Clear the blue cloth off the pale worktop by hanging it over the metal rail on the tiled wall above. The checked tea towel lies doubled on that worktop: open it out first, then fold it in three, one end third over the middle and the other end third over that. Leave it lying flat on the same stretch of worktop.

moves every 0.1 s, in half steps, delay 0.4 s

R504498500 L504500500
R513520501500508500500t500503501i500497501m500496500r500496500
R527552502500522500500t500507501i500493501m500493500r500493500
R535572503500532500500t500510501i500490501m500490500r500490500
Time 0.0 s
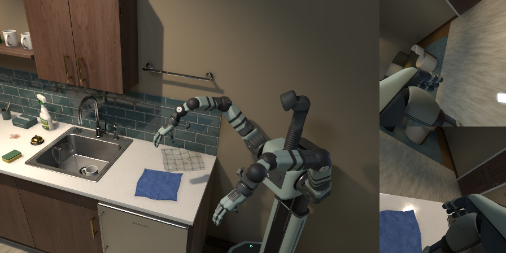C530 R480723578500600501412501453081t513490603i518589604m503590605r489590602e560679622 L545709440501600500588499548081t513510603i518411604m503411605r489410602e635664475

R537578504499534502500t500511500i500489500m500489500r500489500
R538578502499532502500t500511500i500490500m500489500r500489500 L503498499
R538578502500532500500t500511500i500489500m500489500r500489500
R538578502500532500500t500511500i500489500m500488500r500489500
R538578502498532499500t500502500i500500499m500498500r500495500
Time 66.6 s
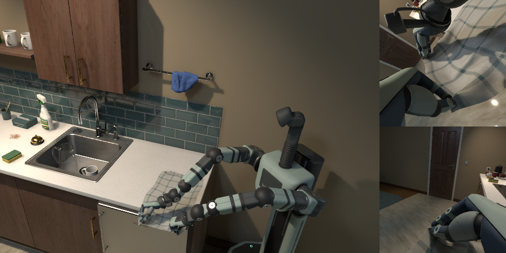C530 R457788503462565434408473527000t511533605i517542605m503542606r489539603e548728563 L501791489500600500596500470000t514467605i514456606m505462554r491464547e595723483

R500498500 L502500501
R499498502 L501502503
hold
L502498501
hold
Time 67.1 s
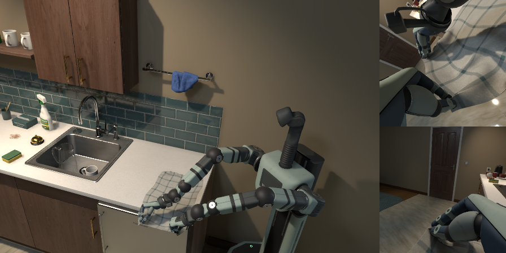C530 R457788503461564434408473527000t511533605i517542605m503542606r489539603e548728563 L501791489500600500596500471000t514467605i514456606m505462554r492464547e595723483

L504498500
hold
Le498516488
hold
Le497522486
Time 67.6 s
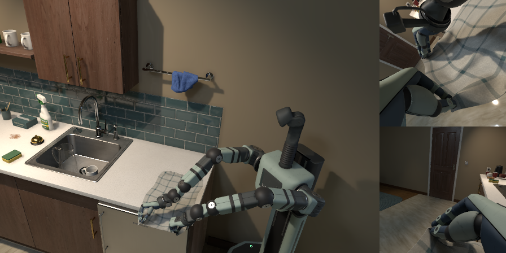C530 R456788503461564434408473527000t511533605i517542605m503542606r489539603e548729563 L501791489500600500596500471000t514467605i514456606m505462554r491464547e594724483

Le495528485
L505500498e496528490
Le493530497
Le491532501
Le491528505
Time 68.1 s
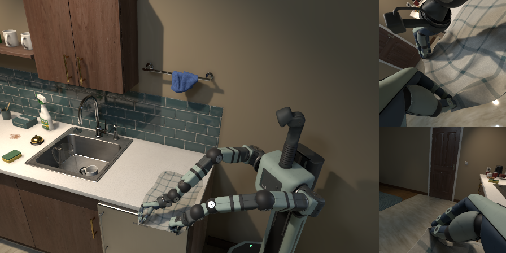C530 R456788503461564434408473527000t511533605i517542605m503542606r489539603e548729563 L501791490500600500596500471000t514467605i514456606m505462554r491464547e594725481

L504500500e489530511
Le488530514
Le487526521
L506500500e488524525
L506500500500498500500e486522529
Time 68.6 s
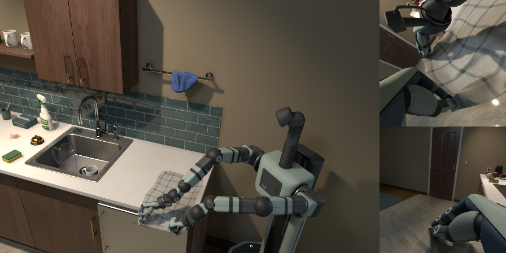C530 R456788503461564434408473527000t511533605i517542605m503542606r489539603e548729563 L500791489500600500596500471000t514467605i514456606m505462554r492464547e593731478

R503496503 L507498503e490514530
R507472520498500499500 L513472520498500504500e503496493
R513446542496500498500 L519440544495500507500e519480458
R518436557494500498500 L525426555494500510500t499488496e521476459
R519440564493498497500 L526434564494498515500t499489496
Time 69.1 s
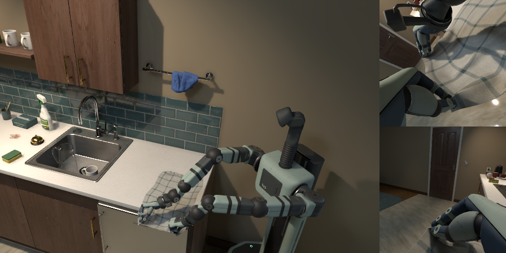C530 R456788503461564434408473527000t511533605i517542605m503542606r489539603e548729563 L500791489500600500596500471000t514467605i514456606m505462554r492464547e591738483

R518450572490498494500 L522448574490498520500
R519464581489498491500 L523462583487498527500
R519476586487498490500 L524478585486496529500
R520488584487498490500 L526490584486496529500
R520504579486498492500 L525508581488496525500
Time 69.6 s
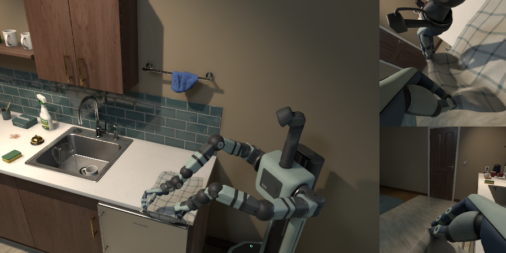C530 R460775516463561430407476528000t511533605i517542605m503542606r489539603e549714574 L504776502490599494596508472000t514467605i514456606m505462554r492464547e594733475

R519518577485498494500 L524526574490496520500e484524530
R517532574485498494500 L521542571491496518500
R517542570484498491500 L520550568492494519500
R518544568484498491500e486532550 L521554567492494519500
R518542568485500494500 L521552567491496516500e480542555
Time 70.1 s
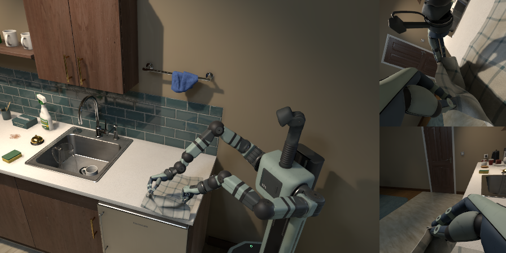C530 R465772539469554422405488529000t511533605i517542605m503542606r489539603e551705595 L510773525465592481592529473000t514467605i514456606m505462554r492464547e594733475

R514536555491500496500 L517544554494498510500e490540546
R512534544 L514536540498498506500
R512532535 L511532532
R510528528 L510530530
R508518518 L508518518
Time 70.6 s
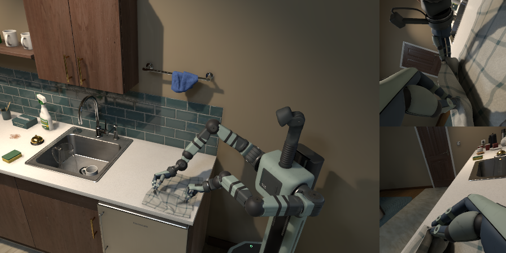C530 R470783558473545415404499529000t511533605i517542605m503542606r489539603e548711612 L514787544452584473587541474000t514467605i514456606m505462554r491464547e589742488

L506504507
hold
hold
R503496499
hold
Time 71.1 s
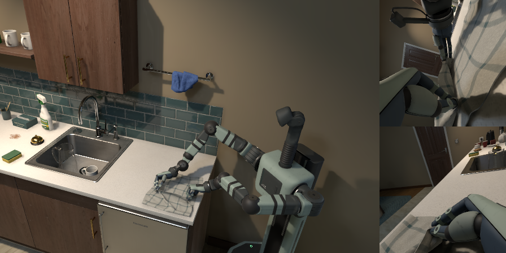C530 R472791566474544414404500529000t511533605i517542605m503542606r489539603e547717617 L516794551451583472587543474000t514467605i514456606m505462554r491464547e588748496

R502496501
L503496499
hold
L503498497
hold
hold
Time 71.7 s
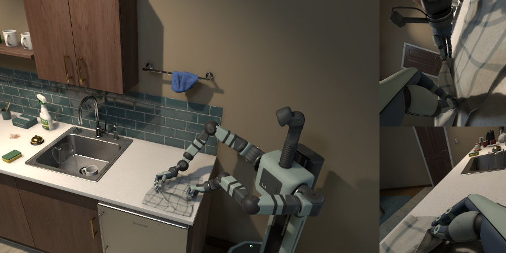C530 R471790565474544414404500529000t511533605i517542605m503542606r489539603e547717618 L516795551451583472587542474000t514467605i514456606m505462554r491464547e588748496

hold
R502496501t503520492i499489495m500494496r500501500 L504498500t499490497i502510497r500500501
R500496500t502508496i501499499m500503498r499508501 L507500499t498499498i500500499m500501503r500501503
R497498501t502491499i502514501m500512500r499517502 Lt498511499i499487500m500500505r500502506
Rt503483499i503519500m501519499r500524501 L508500497t498516499i498481500m500500505r500501507
R498498499t502481500i501519500m501517500r500518500 L508500497t499516500i499481499m500500505
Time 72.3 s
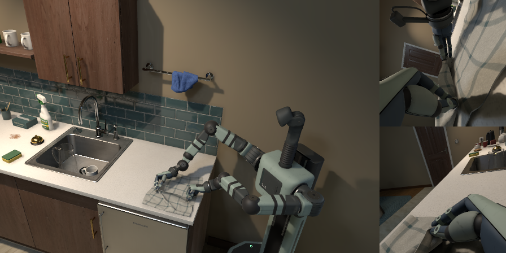C530 R471790565474544414404500529000t511533605i517542605m503542606r489539603e547717618 L516794551451583472587542474000t514467605i514456606m505462554r491464547e588748495

R498496499t501487500i500512499r501509498 L507500499t500510500i500489499m500500502r500500503
R499498502t500495500i500504500r501503498 L507502499i500497499m500500502
R500496504m500501500 L509500499t501506501
R505480515 L516478504t501507501m500501502
R511464526 L520456510m500500501
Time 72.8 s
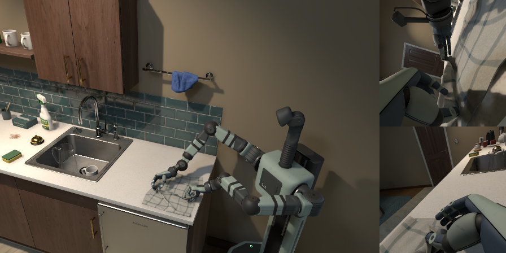C530 R470790566474544414404500529030t513518605i518561606m504560605r489562604e547718617 L517795551451583472587543474017t512480604i513438606m505463560r492466555e588748495

R513464531507500499500 L521454517506502496500t501502500m500500501
R513470531515498495500 L519464523512502492500t500499500e501502509
R511482526525498493500 L514476525519502486500t500498500e499508508
R509490525533498492500 L510488530525504482500
R511494526535498493500 L510492534527504481500
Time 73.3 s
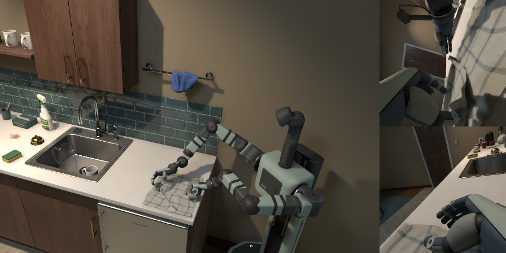C530 R471786570474545415404500529034t513516604i518562606m504562605r490563602e549715620 L520789552451583473587542474024t513486605i513437605m505463562r492466555e588748495

R511494526535498493500 L510492534527504481500
R510492528536498491500 L510492534527504481500
R511492526534498490500 L510494534527504481500
R511494526534498490500 L510494534527504481500
R511494526536498491500 L509494532527504481500
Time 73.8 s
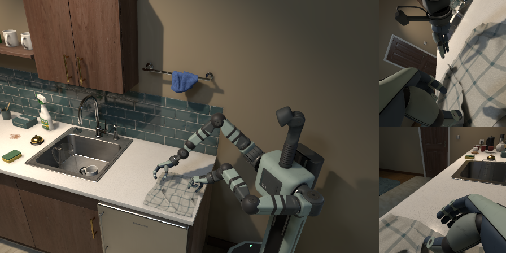C530 R473783578479568429404499527034t513516604i518562606m504562605r490563602e555703616 L523785561465593493592533479022t513485605i513437605m505463562r492466555e588749497

R509494525536498491500 L509494532527504481500
R510494523536498491500 L510494534529504482500e498502504
R512496524536498491500 L510494534530504480500
R511496526535496493500 L509494532527504481500
R510496528535498493500 L508496533527504481500e498500506
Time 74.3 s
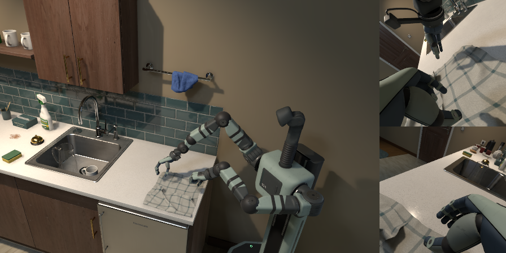C530 R476782587488589456403499525034t513516604i518562606m504562605r490563602e560695605 L525783571484597519597520483022t513484605i513437605m505463562r492466555e587751499

R511500526533498492500 L510500534527504481500
R512504529527498492500 L511506531528502483500
R512508535519498495500 L512512529531498489500
R514514540 L511520526533496492500e506546479
R517520544503500499500 L514526525535494495500
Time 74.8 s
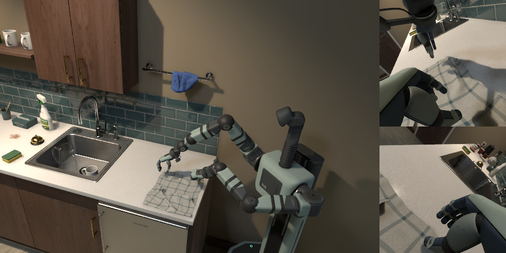C530 R478782596496599488403499523034t513516604i518562606m504562605r490563602e562692591 L528782582503590544598505482022t513484605i513437605m505463562r492466555e587751501

R514522545 L516528524536492497500
R515520543 L517528522534494496500
R511512526 L510518513520496497500
hold
hold
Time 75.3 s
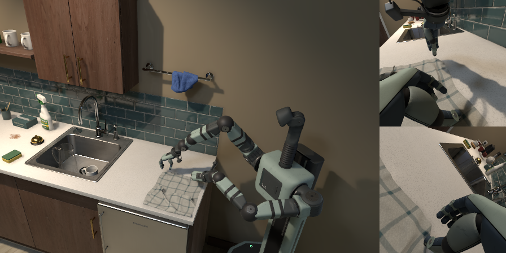C530 R482786607500600499402500522034t513516604i518562606m504562605r490563602e561693590 L531787591510571569599500486022t513484605i513437605m505463562r492466555e589762498

hold
hold
R493492458500504500500 L506506507
R483486420500506500500 L507512514500498500500
R481482404502508501500 L508512512
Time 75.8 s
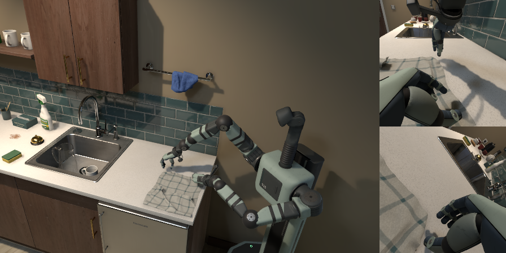C530 R483789612500600499402500522034t513516604i518562606m504562605r490563602e560694593 L532790593509562578599500489022t513484605i513437605m505463562r492466555e592772496

R481484404502508501500 L508512512500498500500
R482486406499506502500 L509512515500496500500
R481492408499506502500 L508512516
R481496408500504500500 L507512514
R482502406500504500500 L504512506
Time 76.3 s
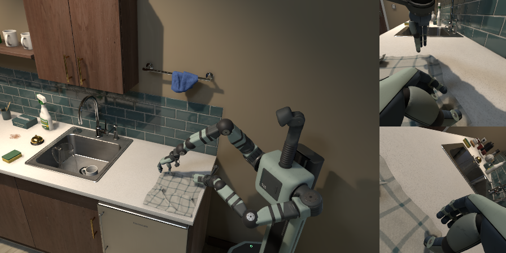C530 R479786595500600500404500526034t513516604i518562606m504562605r490563602e561695584 L533792596508562578599500490022t513484605i513437605m505463562r492466555e592773497

R481504404 L502510501
R482506406500502500500 L503508499
R487514421500502500500
R490524440 L504502500
R493538465
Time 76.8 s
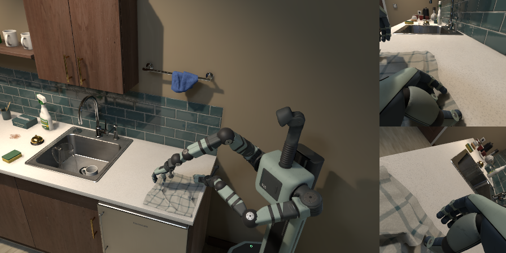C530 R472785569500600500405500531034t513516604i518562606m504562605r490563602e560701570 L534796599507562578600500491022t513484605i513437605m505463562r492466555e592775500

R497544486 Lt498500500
R502528496
R504508502 Li500500501
hold
Lt497500499
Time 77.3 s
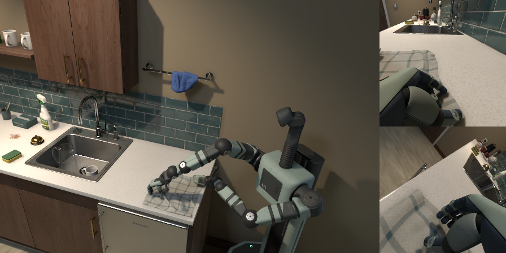C530 R468793553500600500405500532034t513516604i518562606m504562605r490563602e557712561 L534797599507562578600500491021t514484605i513437605m505463562r492466555e593775500

Li499500500
R503498499
R503500499
R503502499
R503502499 Lt498500500
L503504499
R503502499
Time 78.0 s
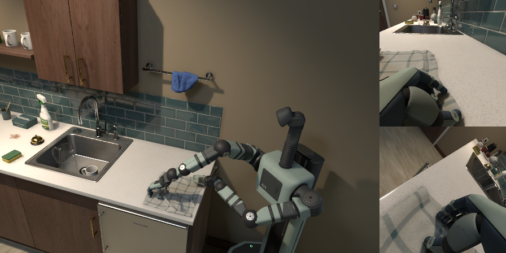C530 R468795553500600500405500532034t513516604i518562606m504562605r490563602e556714561 L534796599507562578600500491021t513484604i513437606m505463562r492466555e593775500

R497502497500498500500
R490504494500494500500 Li500501499
R487504490500492500500m499501500 L501502498t498500501
R487502490500492500500
R487502490500492500500t500501500i500502499
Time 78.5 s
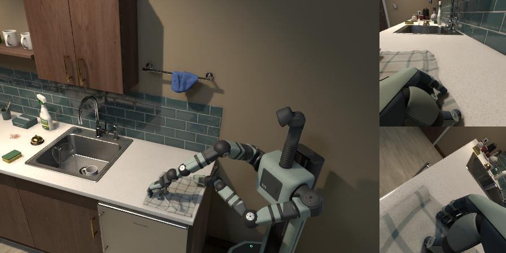C530 R468796552499600500405499532034t513516604i518562606m504562605r490563602e556714560 L534796599507562578600500491021t513484604i513437606m505463562r492466555e593775500

R489502491501494498500 L503504499t497500500
R493502495500496500500 Li500499501
hold
Ri501501501m500502501 L502504501500498500500t496501500
Rt501502500i500500501m501502501
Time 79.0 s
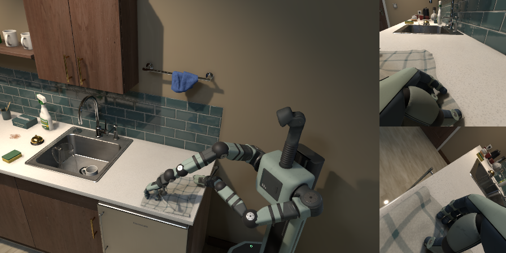C530 R464796550499600500403499525034t512515604i517562605m503562605r490563602e554717561 L534796599507562578600500491021t513484605i513438605m505463562r492466555e592775500

hold
Ri500499500
R507502505501502498500
R513502510501506498500t501501500 Li500500499
R517502511501506498500 Lt496501499
R517498511501506498500
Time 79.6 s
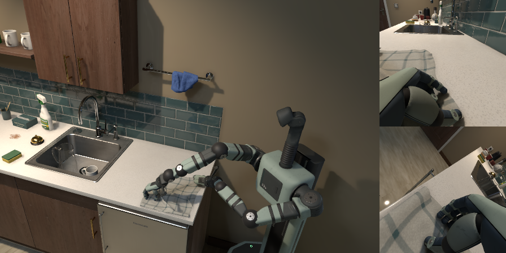C530 R463796550499600500403499524034t512516605i518563605m504563605r490563602e553718561 L534796599506561579600500492021t513484605i513437606m505463562r492466555e593775500

R516476509
R517452505500502500500t500499500
R538452507500506500500m499499500 Lt499495500i500504500
R565472511500512500500 Lt500488499i501510499m500500498r500500498
R579486513500514500500 Lt501482497i502516497m500500497
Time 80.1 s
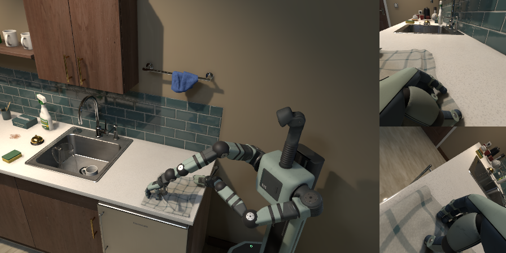C530 R466795552500600500404500528034t513517605i518562605m504564606r490563602e554716561 L534797599507561579600500492022t513484604i513437605m505463562r492466555e593775500

R580494511500514500500 L503502499t500486497i501512497r500500497
R577506507500512500500 Lt500493498i500505499m500500497
R567512505500510500500 Lt499513502i498487503m500500502r500500502
R540508501 Lt499515503m500500502r500500504
Li499488502m500500502
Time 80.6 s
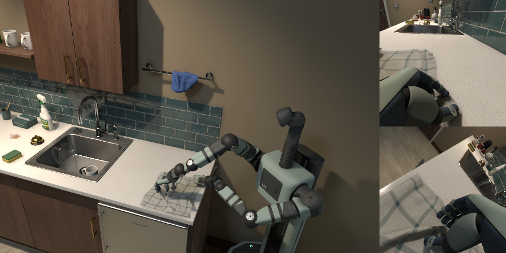C530 R481787554500600500407500537034t513516605i518562605m503563606r490563602e564703560 L534797599506562578600500492004t514473603i514449603m505463560r491466554e593775500

R503500499 Lt499508501m500500502
Lt499505500i500495500
Lt498505500i499496500
hold
Lr501500500
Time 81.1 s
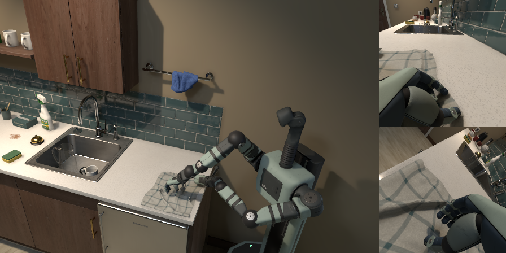C530 R492789555500600500409500542034t513516605i518562605m503563606r490563602e572698558 L534797599506562578600500492018t514481604i513440605m505463561r491466556e593775500

R503500499
Lt498502500
hold
Lt498501500
Lr500500499
R502508496500496500500 Lt497500500
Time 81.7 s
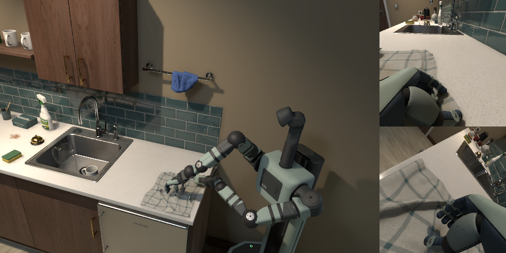C530 R492789555500600500409500542034t513516605i518562605m503563606r490563602e572698558 L534797600506561579600500492023t513485604i513437605m505463562r492466557e593775500

R499526493500490500500 Li499500500
R486530497500488500500
R470516505 Lt497500500
R458506513500498500500 Lt497499500
R452500517 Lr499500500
R451498519
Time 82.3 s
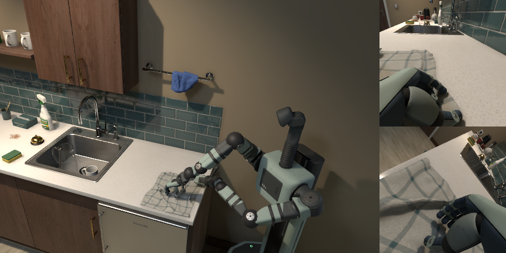C530 R491793554501600500407500537034t513516605i518562605m503563606r490563602e570700558 L534796600506562579600500492023t513485604i512436605m505463562r492466556e593775500

R452498517 Li500501500
R453498520 Lt497498500
R455498521
R465498527499498502500
R482498540499494502500 Lt497498500i500501501
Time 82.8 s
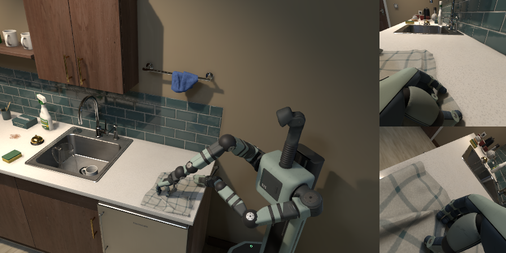C530 R478795559501600500407501536034t513516605i518562605m503563606r490563602e562705561 L534796600506561579600500492023t513485605i512436605m505463562r491466556e593775500

R495496550502492501500
R504496553500492500500 Li500502500
R513488559500492500500 Lt497497500
R519474566500492500500 Lt497497499
R525464571499494502500
